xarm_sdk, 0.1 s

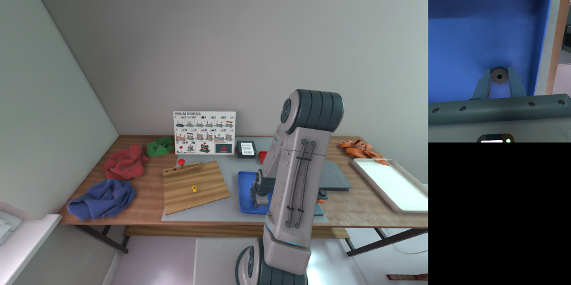R 353 -67 820, 0 0 -100, -100 1 0, 27. Base. Head 0 42. Camera 7 150 1553, 74 0 -67, 0 -100 0
arm.set_servo_cartesian([353.3, -67.5, 820.0, 179.9, 0.0, -90.7])
arm.set_gripper_position(211)
base.move(0.0, 0.0, 0.0)
head.move(0.1, 42.0)

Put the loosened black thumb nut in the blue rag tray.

arm.set_servo_cartesian([353.3, -67.4, 819.9, 179.9, 0.0, -90.7])
arm.set_gripper_position(311)
